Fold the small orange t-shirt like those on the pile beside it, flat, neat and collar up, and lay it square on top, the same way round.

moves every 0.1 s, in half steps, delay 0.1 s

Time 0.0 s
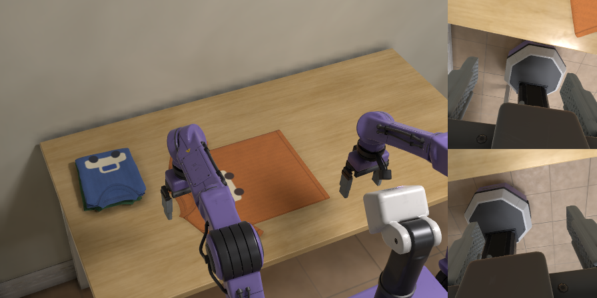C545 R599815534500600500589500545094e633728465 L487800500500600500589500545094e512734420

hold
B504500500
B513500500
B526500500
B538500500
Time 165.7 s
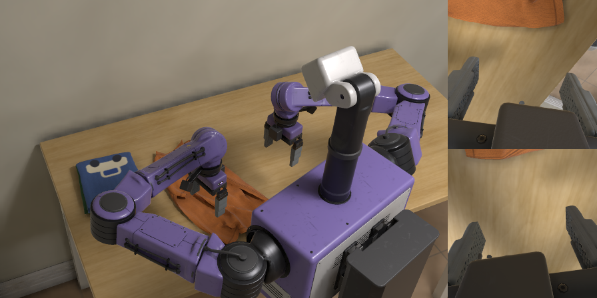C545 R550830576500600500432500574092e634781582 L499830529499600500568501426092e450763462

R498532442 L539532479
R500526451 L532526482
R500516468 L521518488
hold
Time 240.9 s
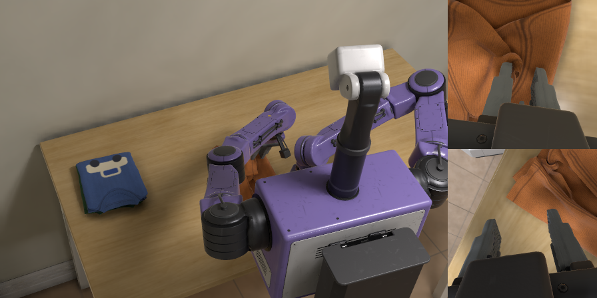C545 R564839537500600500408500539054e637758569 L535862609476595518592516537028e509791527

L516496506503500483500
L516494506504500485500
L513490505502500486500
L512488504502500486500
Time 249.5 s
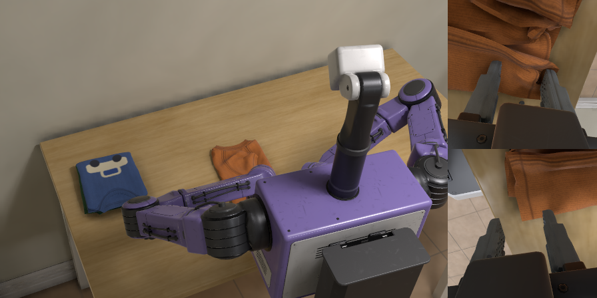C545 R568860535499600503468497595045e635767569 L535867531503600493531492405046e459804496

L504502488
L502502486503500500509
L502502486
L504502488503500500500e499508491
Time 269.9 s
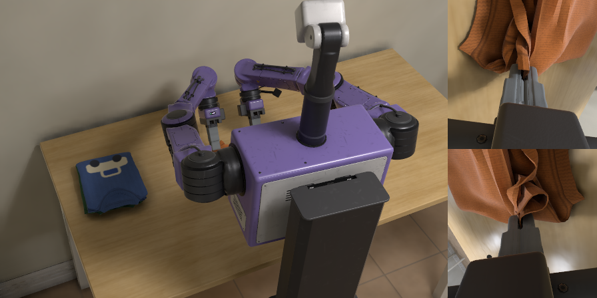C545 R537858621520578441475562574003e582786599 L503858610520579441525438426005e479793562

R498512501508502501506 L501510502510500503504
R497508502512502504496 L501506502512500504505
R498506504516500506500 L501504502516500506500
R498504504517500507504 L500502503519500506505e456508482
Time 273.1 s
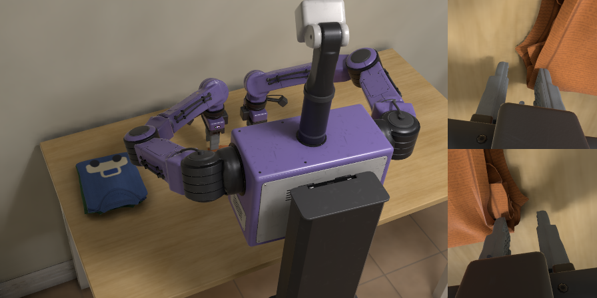C545 R533861631500600500468501595033e605771608 L500861620500600500532500405032e455796549

R498468501 L500468503
R499464498500500500507 L500466500500500500507e494490502
R500462497 L502460496e493488500
R504460495500500500506 L503460493500500500506
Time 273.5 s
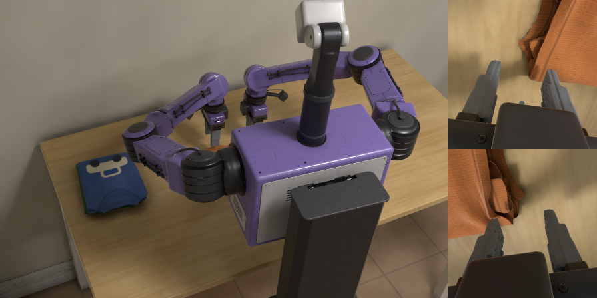C545 R533856632500600500468500595048e607769608 L499856621500600500532500405048e454793550

R503462493 L503460493
R504464492500500500505 L501466492498500501505
R503468490 L503468490
R503470490500500500505 L503472490500500500505
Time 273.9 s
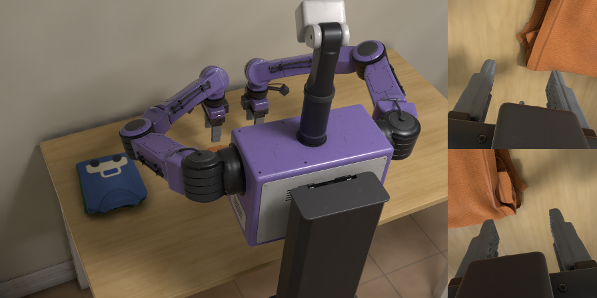C545 R533849631500600500468500595059e608765608 L500849620500600500532500405059e453791550

R503474490 L505472489
R505476489 L503476490e493494497
R503484490 L503484490
hold
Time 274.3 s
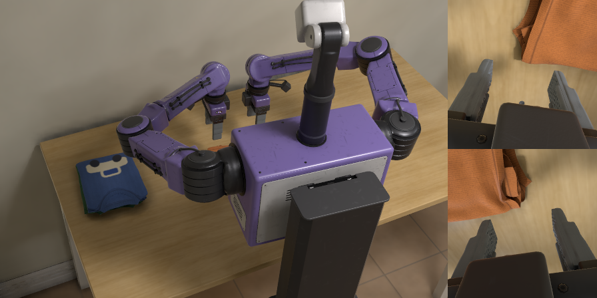C545 R534845629500600500468500595064e610761608 L500844618500600500532500405064e451788550

hold
hold
R499518498497500500500 L500518500496500498500
R498536497493500497500e488526501 L503536500493500497500
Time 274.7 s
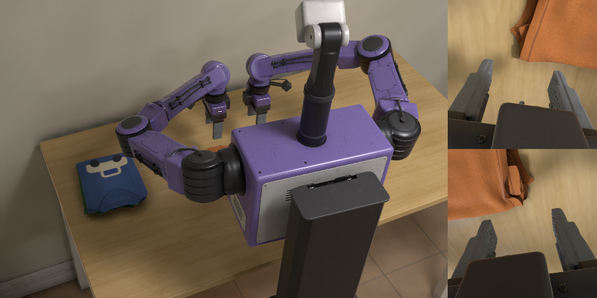C545 R534844628500600500468500595064e611760608 L501843617500600500532500405064e451788549

R499550496492500496500e484540502 L504552499490500497500
R498554497490500497500e481540501 L504556499490500497500
R499556496490500497500e483536500 L503556498490500497500
R498552494492500499500e479534498 L505552497493500497500
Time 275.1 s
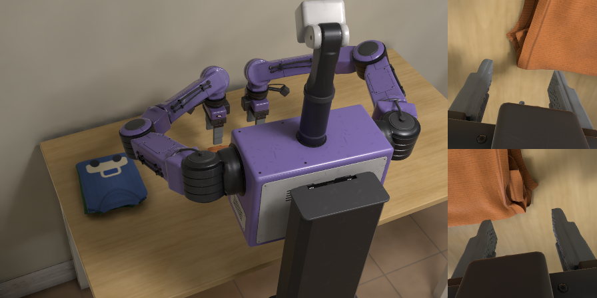C545 R534851628502600495468505595064e608766608 L501851617502600495532495405064e453791550

R499542496e484526499 L503542498494500499500
R499528498497500500500e492520499 L502528499
R500524500 L500524500497500500500
R500524500 L500522500
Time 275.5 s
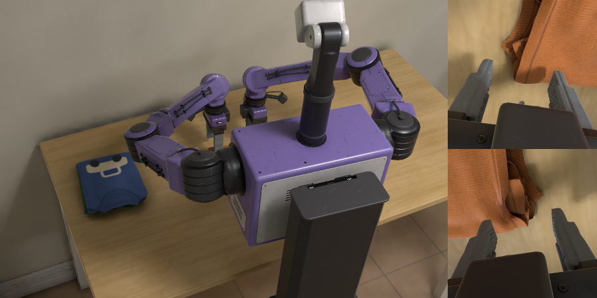C545 R533859627503600491468509594064e605771608 L502859617503600491532491406064e456795551

R500524500 L500524500499500498500
R500526500499500498500 L500528500499500498500
R502526499 L500528500
R500526500497500500500 L502526499497500500500
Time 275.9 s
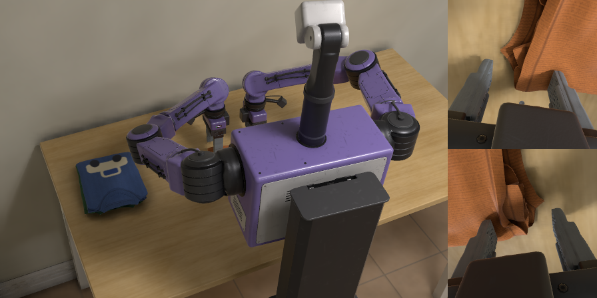C545 R533863627503600491468510594064e604773608 L502863617503599490532490406064e457796551

R500524500 L500522500
R500520500498500501495 L500518500497500500495
R500512497 L500512497e507510495
R502506496499500498495 L501506494499500498494
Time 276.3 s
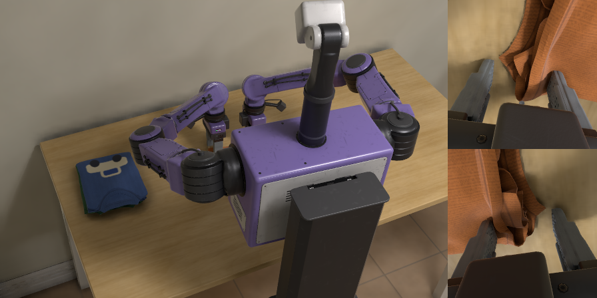C545 R533867627503599489468511594059e603776607 L502867617504599489532488406059e459798551

R503504493 L503504493497500500500
R503506493496500498494 L501506494497500500494
R503504493 L503504493497500500500
R504504495496500498494 L503504493497500500495
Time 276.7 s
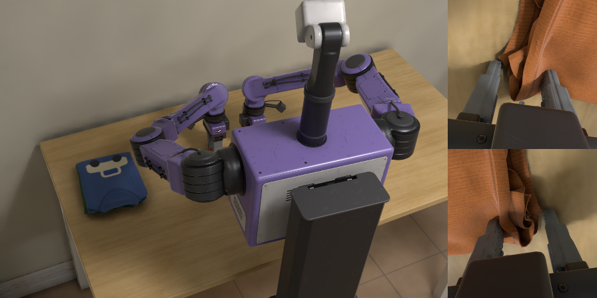C545 R534867626504599488468512594048e602776607 L502867616504599487531486406047e459799551

R504504492496500498500 L501504492494500499500
R503504493496500498495e500510500 L501504492494500499495
R504504492496500498500 L501504492494500499500
R503506493496500498494 L503506493494500499494
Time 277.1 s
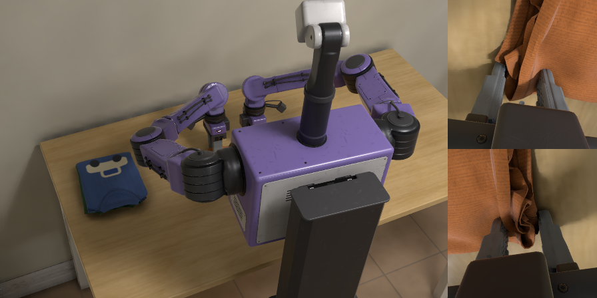C545 R534867625505599486468515594037e602776607 L503867614505599484531484406037e459798551

R504504492493500497500 L503504493493500497500
R503506493492500496495 L503506493492500496495
R503504493490500497500 L501504492490500497500
R503506493490500497494 L501504492489500498494
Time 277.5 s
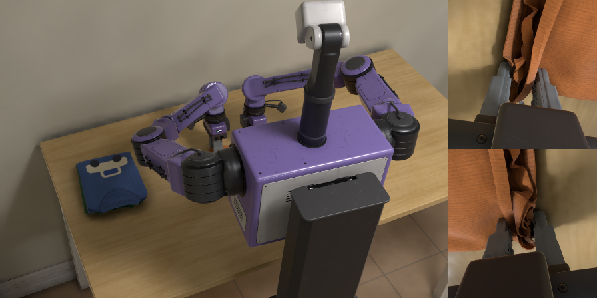C545 R535867624506598482469519593027e602777607 L503867613507598481531480407027e460799551

R504504492488500496500 L501504492488500496500
R504506492487500495494 L501506492488500496493
R503504490489500495500 L501504492490500497500
R503504493492500496493 L501504492494500499494
